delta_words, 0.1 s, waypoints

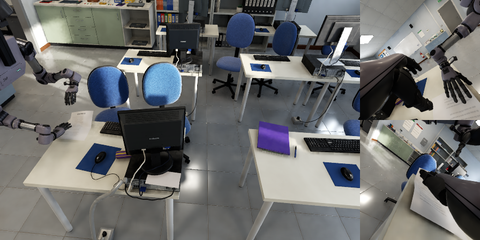R -898 1235 1270, 5 92 39, 13 -39 91, 30, tips 55 104 74, 30 143 97, 5 154 102, -20 144 98, -44 122 85. L -819 1010 1402, 4 86 -50, -6 51 86, 83, tips 15 2 124, 25 -96 126, 5 -96 125, -15 -96 122, -38 -94 107. Base. Camera 1979, 1 64 77, 100 -2 0

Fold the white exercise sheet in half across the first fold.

R left 2 down 1 near 4 tipaway 0 open 1t501500500i500500500m500500500r500500500l500500500 L left 3 down 2 near 3 tipaway 0 open 1t500500500i500501500m500500500r500501500l500501501 B465442581
